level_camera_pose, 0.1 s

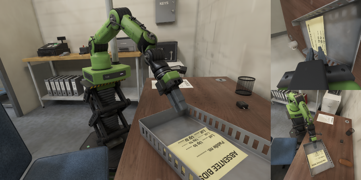R 144 234 422, 33 72 -61, -35 69 64, 17. Camera 357, -2 35 94, 100 6 0
R536559356533572439465569564017

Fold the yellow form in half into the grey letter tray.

R534551358532573440465568565037
